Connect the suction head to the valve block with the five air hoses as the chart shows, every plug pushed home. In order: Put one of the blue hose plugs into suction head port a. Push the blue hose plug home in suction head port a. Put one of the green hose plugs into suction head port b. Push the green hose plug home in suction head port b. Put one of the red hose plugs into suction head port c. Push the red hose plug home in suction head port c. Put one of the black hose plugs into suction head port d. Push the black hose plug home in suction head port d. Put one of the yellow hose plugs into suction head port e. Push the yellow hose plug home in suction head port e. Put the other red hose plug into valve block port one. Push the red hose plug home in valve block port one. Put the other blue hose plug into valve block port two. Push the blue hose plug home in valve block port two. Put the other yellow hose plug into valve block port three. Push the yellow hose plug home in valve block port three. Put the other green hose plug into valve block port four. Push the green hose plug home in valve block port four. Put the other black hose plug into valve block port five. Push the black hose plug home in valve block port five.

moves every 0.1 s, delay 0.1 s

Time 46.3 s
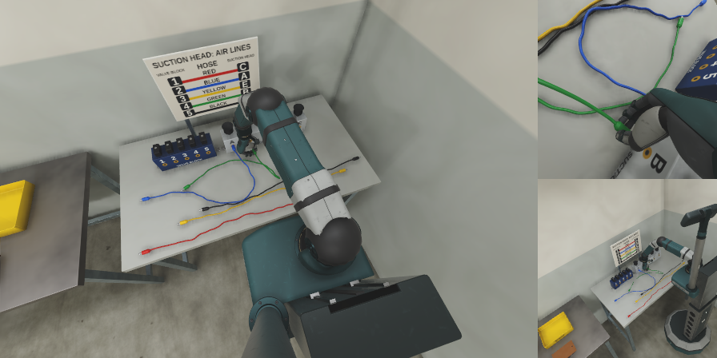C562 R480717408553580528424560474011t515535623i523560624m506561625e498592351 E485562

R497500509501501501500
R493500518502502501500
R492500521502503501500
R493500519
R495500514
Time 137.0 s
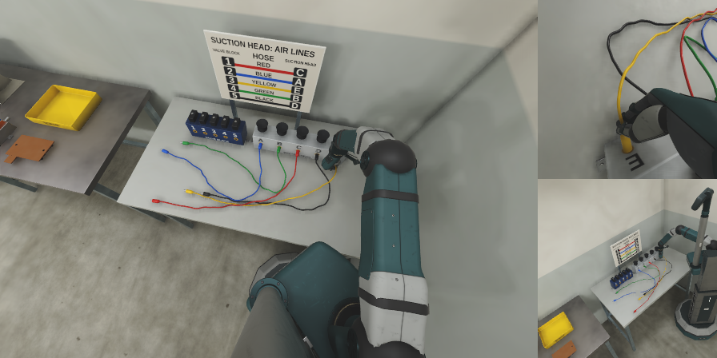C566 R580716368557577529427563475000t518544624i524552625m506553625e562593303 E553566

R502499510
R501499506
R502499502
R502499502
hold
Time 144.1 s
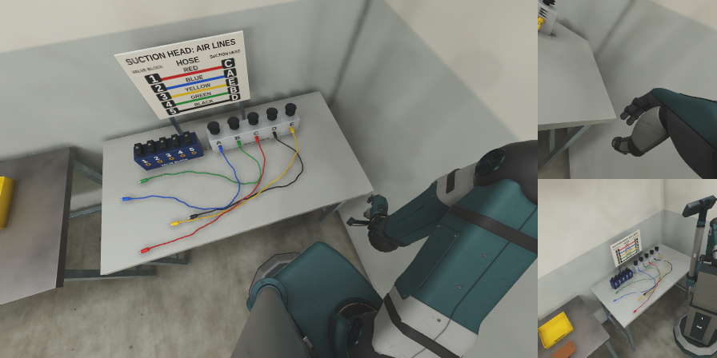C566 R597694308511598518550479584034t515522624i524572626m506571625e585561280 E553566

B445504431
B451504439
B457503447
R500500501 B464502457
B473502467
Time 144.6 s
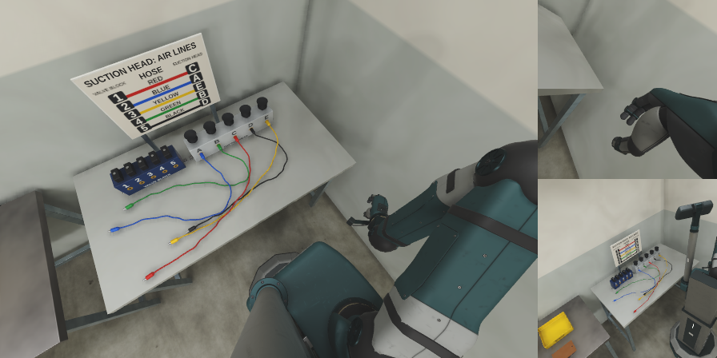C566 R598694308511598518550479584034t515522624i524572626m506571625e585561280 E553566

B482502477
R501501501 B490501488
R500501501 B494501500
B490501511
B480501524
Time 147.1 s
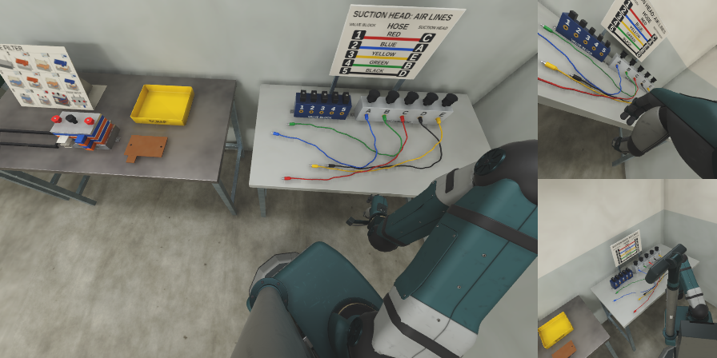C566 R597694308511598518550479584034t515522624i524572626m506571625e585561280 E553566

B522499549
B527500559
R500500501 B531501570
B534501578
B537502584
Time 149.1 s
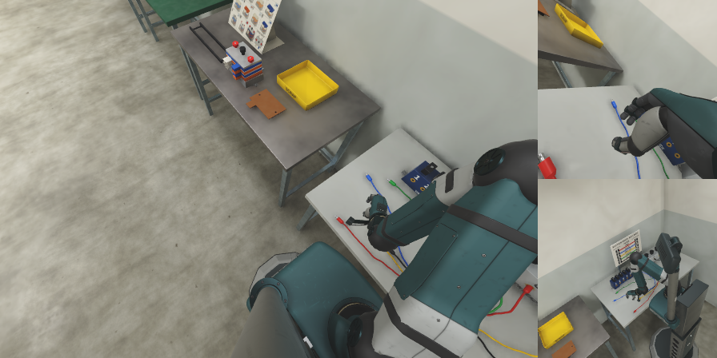C566 R597694308510598518550479584034t515522624i524572626m506571625e584561279 E553566

R501500499
hold
hold
B500500500
E491499
E470496
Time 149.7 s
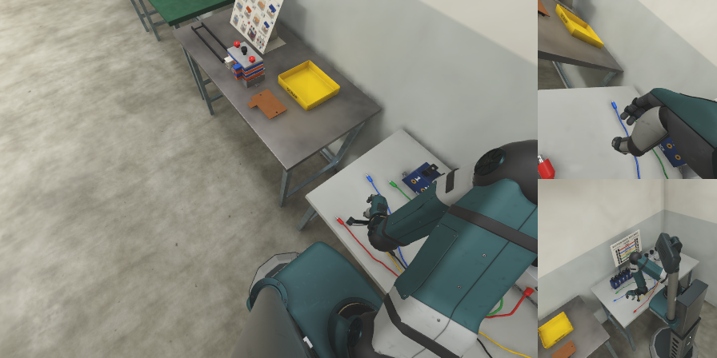C566 R597694308511598518550479584034t515522624i524572626m506571625e585561280 E553566

E439492
E406488
E376484
E354481
E341480
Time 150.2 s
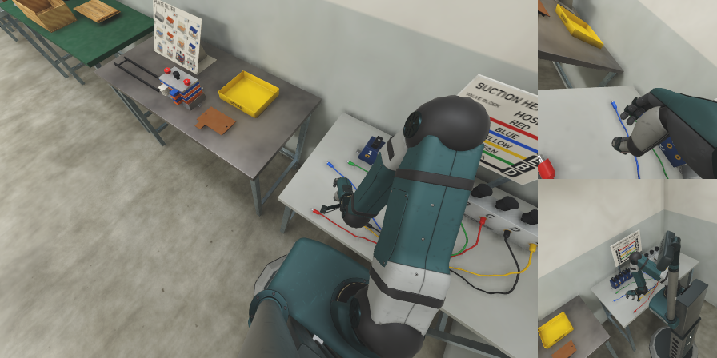C563 R562695339503598520513479597034t515522624i524572626m506571625e562561309 E530563

E338479
E346480
E363482
E389486
E421490
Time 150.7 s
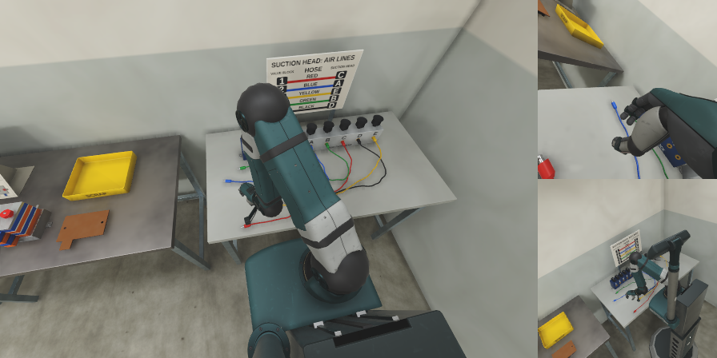C557 R470696351487598516440479578034t515522624i524572626m506571625e491563329 E485557

hold
hold
hold
hold
hold
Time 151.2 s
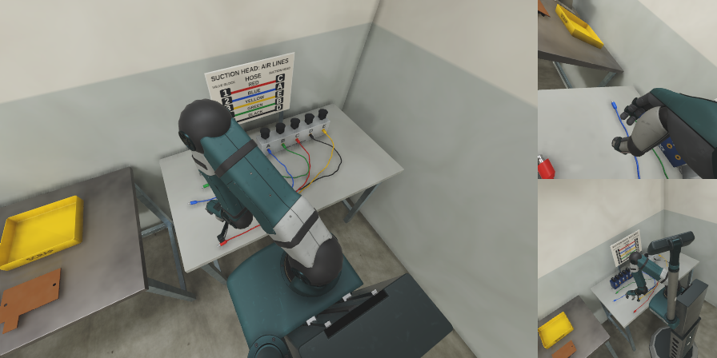C555 R446697342484598513425479563034t515522624i524572626m506571625e471563325 E473556

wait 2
R504510492496502499500
R509520483491503499500
R512530475488505498500
R514534471486506497500
R513531473487506497500
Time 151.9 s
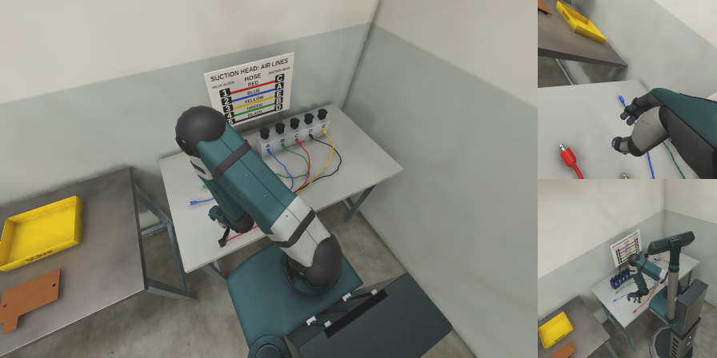C555 R449704336486599504428487568034t515522624i524572626m506571625e468569326 E473556

R510524479490504497500
R506513488495502498500
hold
hold
hold
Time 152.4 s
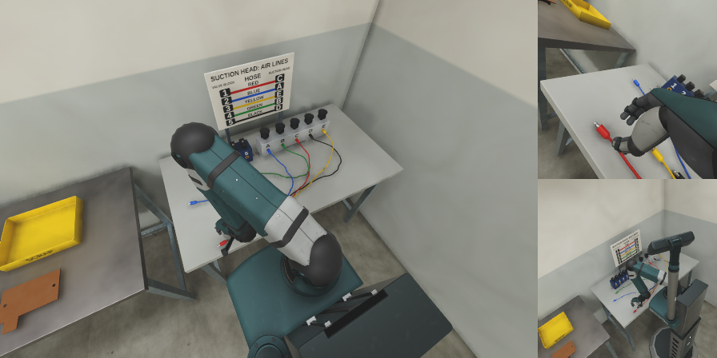C555 R453714326490599491432500573034t515522624i524572626m506571625e462577327 E473556

R494508497500498500500t500502500i500497500m500499500
R489517494500497500500t501507499i499495499m500496499
R488525493500496500500t500503500i500497500m500498500
R491527495500497500500t500499500i500501500m500501500
R496523497m500502500
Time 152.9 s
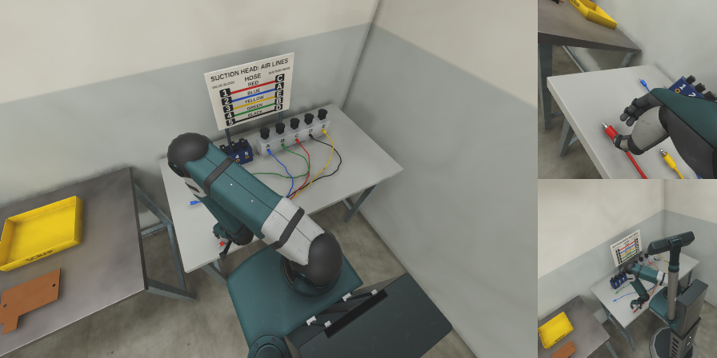C555 R449722324490599490429500570027t515526624i524568625m506569625e458583326 E473556

R499517499m500501500
R500513499
R500511500
R500507500
hold
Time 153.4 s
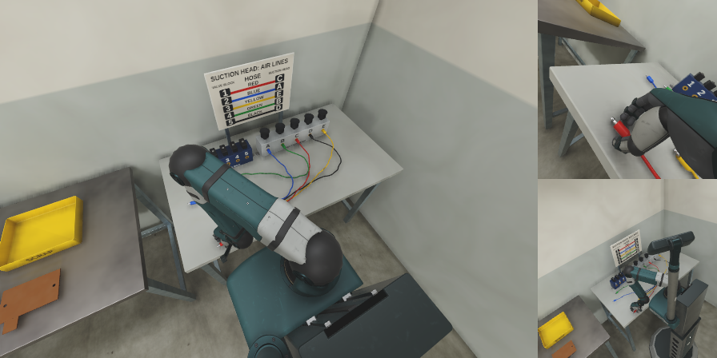C555 R448729324490599490428499570031t515524624i524570626m507569624e455593326 E473556

Rm500501502
Rt500499501
Rt500504501i500494500m500498502
Rm500497502
Rt500505500m500497501
Rt499506500m500496501
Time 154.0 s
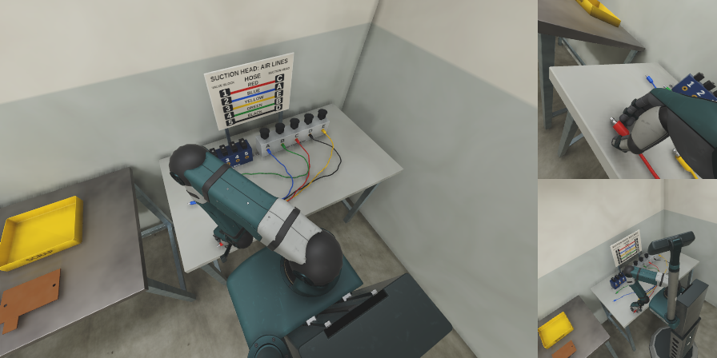C555 R448729324490599491428499570028t516524625i524565626m507569625e455593326 E473556

Rt500510498i500496499m499497500
Rt502526491i498488496m499490496
Rt504538483i497482493m499483493
Rt503525490i498485495m499488496
Rt502515495i499490497m499494499
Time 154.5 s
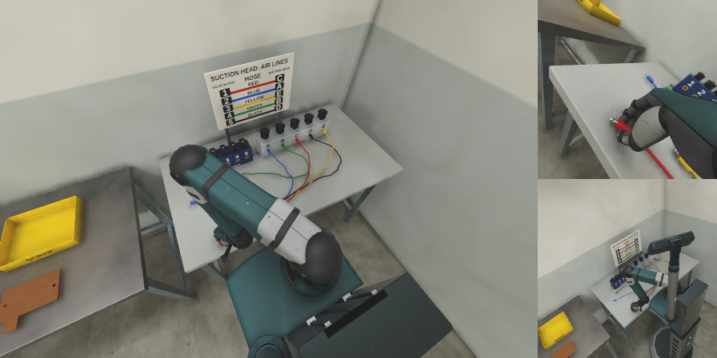C555 R448729324490599490428499570011t516536622i523561625m507562623e455593326 E473556

Rt501509497i499493498m499498500
Rt501505499i499494499m500499501
Rt501506498i499493498
Rt502516494i498488496m500495499
Rt502523490i497485494m500492497
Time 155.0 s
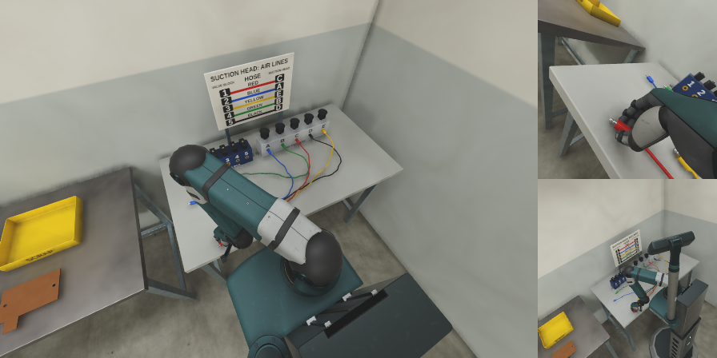C555 R448729324490599490428499570012t516534623i524561625m506562623e455593326 E473556

hold
Rt503524490i498484494m499490497
R501502499
R501501499
R501499499
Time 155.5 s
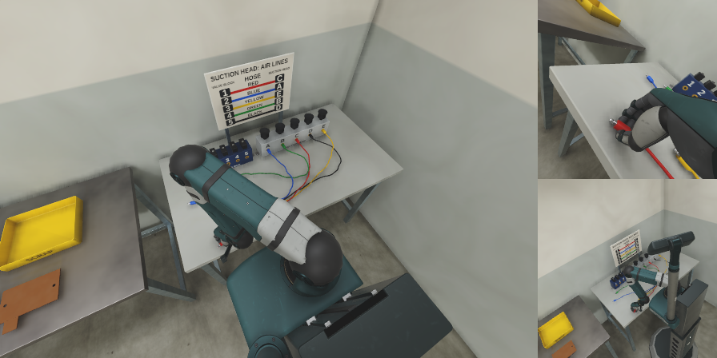C555 R448729324490599490428499570011t515535623i524560625m506562623e455593326 E473556

R500494499
R499483500
R499473503499502500500t502518494i497487496m500494498
R497473510495508500500t502516494i497489496m500495498
R495478516492513500500
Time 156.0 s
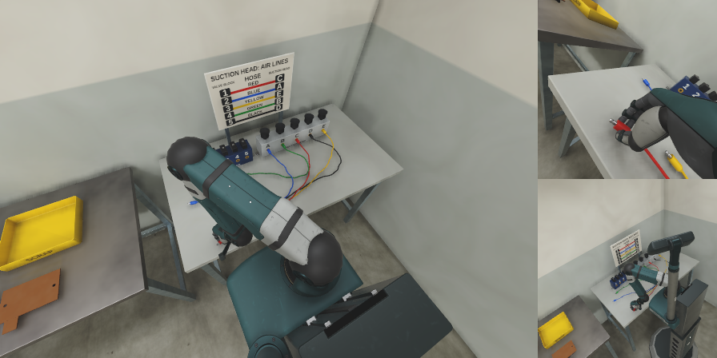C555 R448721325490599489430501571012t515534623i524560625m506562624e457586325 E473556

R493484520490516501500
R492488522490517501500
R492490522490517501500
R493490522491516501500
R494490522491516501500
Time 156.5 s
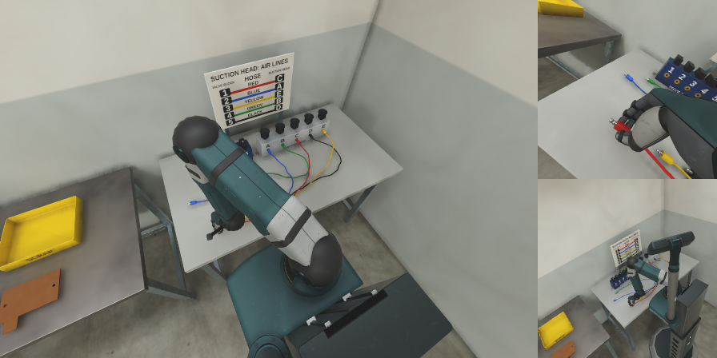C555 R444714334483596476453514587012t515535623i523560625m506562624e465573327 E473556

R494490522491517501500
R494491523491517501500
R494493523491517501500
R495494523491517501500
R496496522492517500500
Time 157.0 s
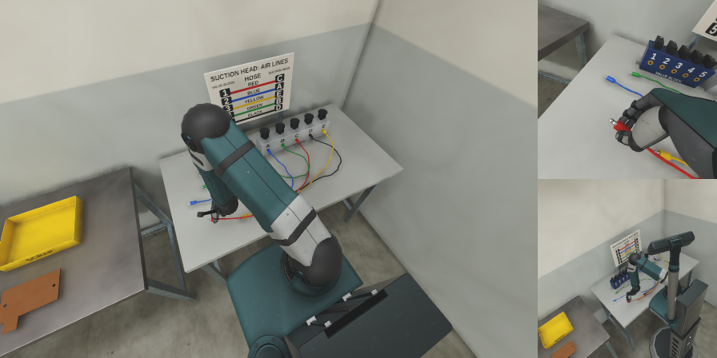C555 R440709345473591468480528594012t515535623i523560625m506562624e470568328 E473556

R497498522492517500500
R497499522492517500500
R498501522492517501500
R499502522493517501500
R499503522493518500500
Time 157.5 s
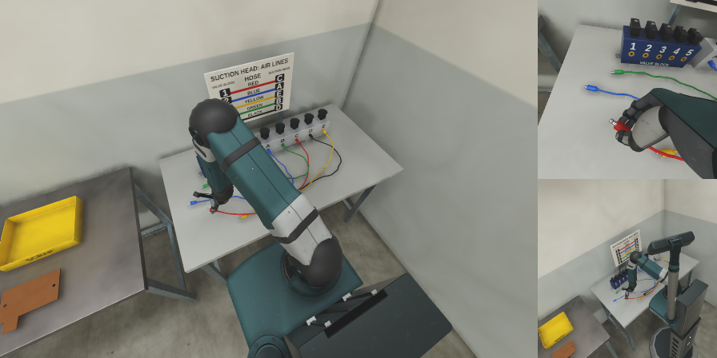C555 R438709356461585465508541591012t515535623i523560625m506562624e474567331 E473556

R499503523492518500500
R499504522493518500500
R499504522493517500500t503517494i499487495m500493497
R499504522493518500500
R498504523493518500500t502515495m500494498
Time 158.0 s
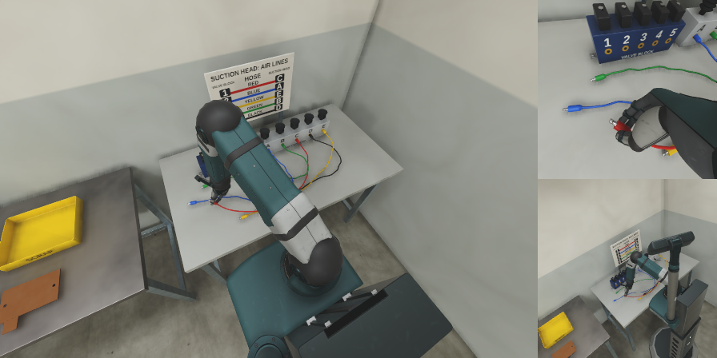C555 R436710367450581468535553577012t515534623i524560625m506562624e475571336 E473556

R498505522493518500500t503517494m499493497
R498505523494518499500
R498506524494518499500t504517495i498489496m500494498
R498508524494518499500t504519493i497488495m500493497
R497510525494518499500t505523491i497486494m500491496
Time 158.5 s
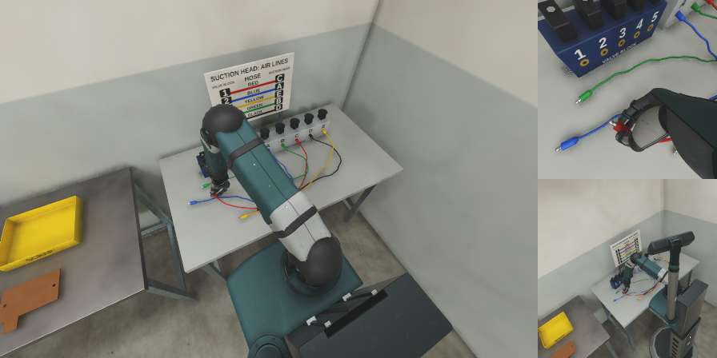C555 R435713379442578476558560555012t514534623i524559625m506562624e476576340 E473556

R496512526495517499500t505525490i497485494m499490496
R496512523496514499500t505522491i498486494m499492496
R497510518497511499500t505525490i497485494m499490496
R498505510498506499500t505522491i497486494m499491496
Rt504516494i498489496m500494498
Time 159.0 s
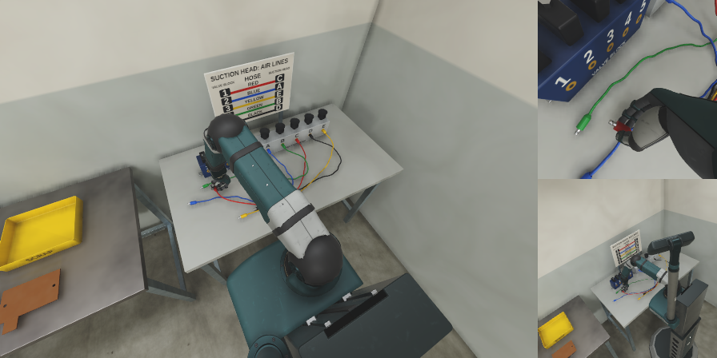C555 R433719390439578485570562534011t514534623i523559625m506562624e475586345 E473556

hold
hold
R496500509502502502500
R492500519504504503500
R489501528505505504500
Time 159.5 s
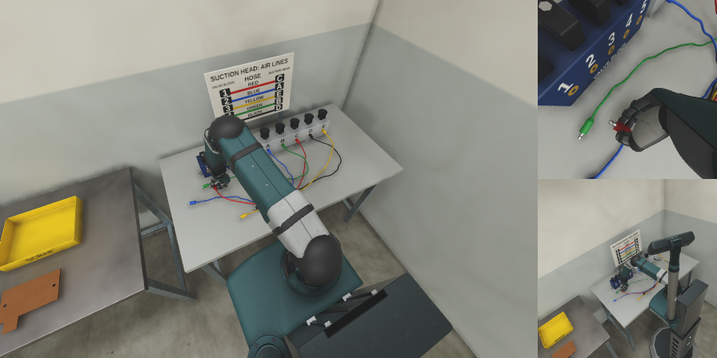C555 R432719393438577487570563533012t514534623i524559625m507562624e475588345 E473556

R488501532505506505500
R489501528505505505500
R491500521504504504500t505516495
R495500512
R498500505501501501500
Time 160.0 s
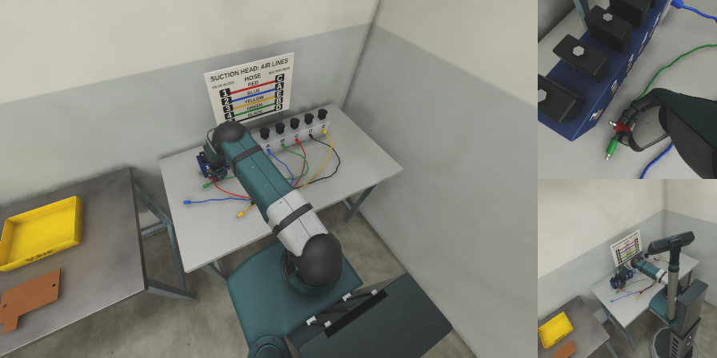C555 R426719406432573498569565533012t515534623i524559625m507562624e476594348 E473556

hold
Rt505517494
hold
hold
R498500504
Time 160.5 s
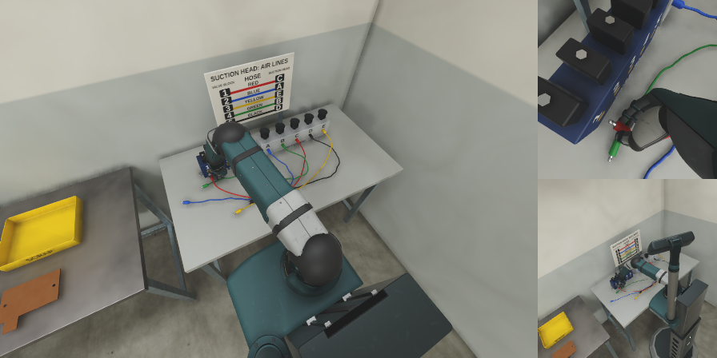C555 R426719407431573499569565533012t515534624i524559625m507562624e476595348 E473556

R496500508
R496501508
R497500507
R498500505
R498500505500501500500
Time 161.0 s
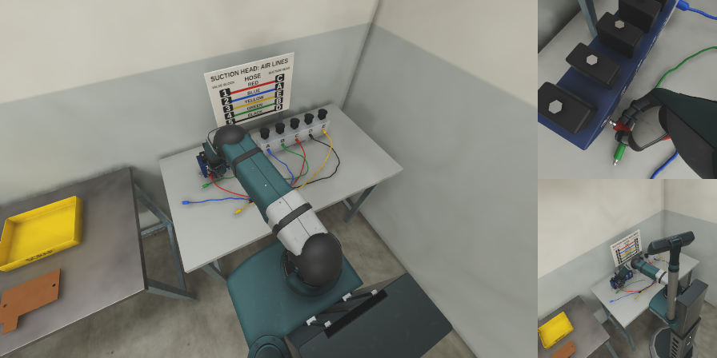C555 R424719410432573499569565533012t515534624i524559625m507562624e476597349 E473556

R498500503
hold
R499499502t506520493i497487495m499493497
Rt506522491i497485494m499491496
Rt507525489i497484493m499490495
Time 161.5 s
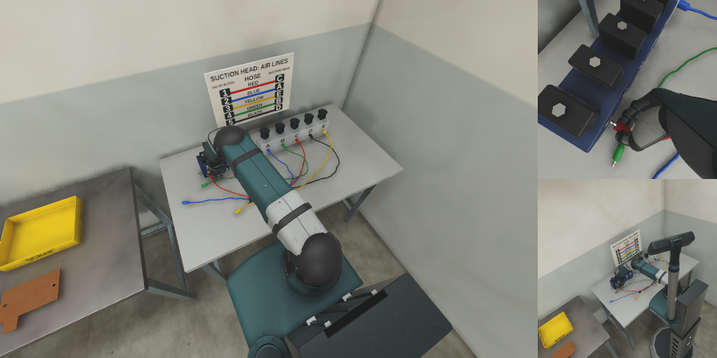C555 R424719411432573499569565532012t515534624i523559625m506561624e476599349 E473556

R498499503m499490496
R498499505t507526489i498483493m499489496
R497499506
R497499507
hold
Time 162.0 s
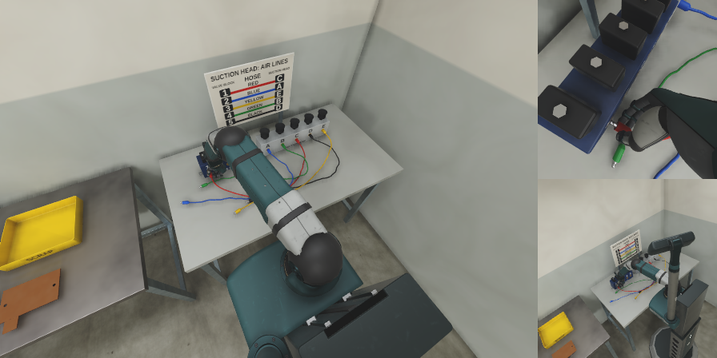C555 R424719411432573499569565532011t513534623i524559625m506561624e476599349 E473556

R497498506
hold
Rt511526489m500488495
hold
R499497501
R502497495
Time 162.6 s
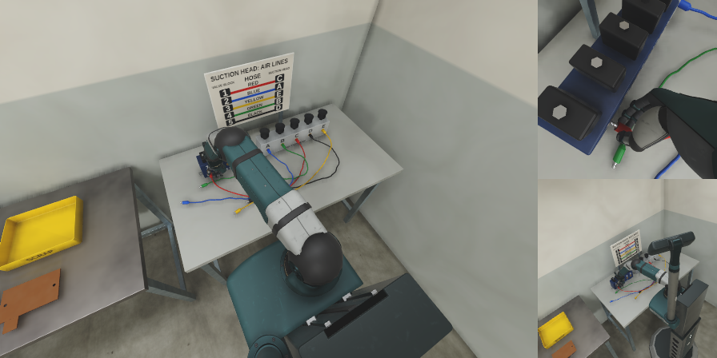C555 R424720412432573499569565532011t513534623i524558624m506562624e476600350 E473556

R504498491
R505500489500499500500
R504500492t506527489i496482493m500491496
R502500496
hold
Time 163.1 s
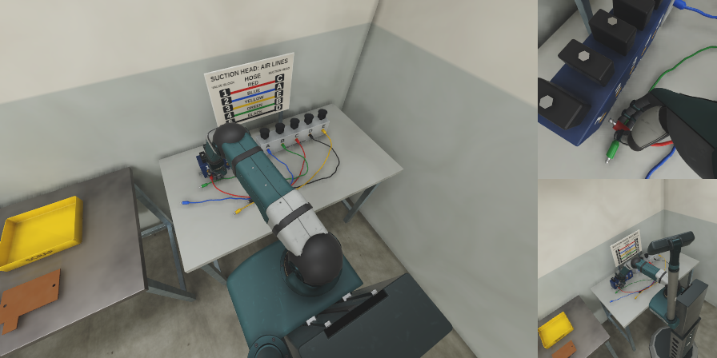C555 R426719407432573499569565533011t517533624i525559625m506559624e476596348 E473556

Rt504521492i496485493m499495497
Rt504519494i496486494m499496498
R500500502503497501500
R499500504505493502500
R499500505505494501500
